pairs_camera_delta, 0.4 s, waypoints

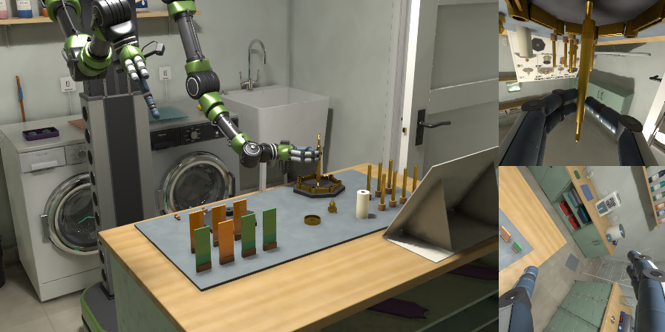R -238 -165 1253, 41 78 -47, -8 -48 -87, 126, tips 0 -75 146, 12 74 147, -12 74 147. L 239 -41 1905, 94 10 -33, 34 -32 88, 8, tips 0 12 145, 12 -13 146, -12 -13 146. Base. Camera 1573, -2 -95 -32

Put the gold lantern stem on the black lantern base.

R: position x=+0 y=+0 z=+0 rotation rx=-0.1 ry=+0.0 rz=+0.0 index index_x=+0 index_y=+0 index_z=+0 middle middle_x=+0 middle_y=+0 middle_z=+0 | L: position x=-1 y=+6 z=+1 grip=-8 thumb thumb_x=+0 thumb_y=-20 thumb_z=-9 index index_x=+0 index_y=+18 index_z=-8 middle middle_x=+0 middle_y=+18 middle_z=-8 | base forward=+0 left=+0 turn_left=+0.0
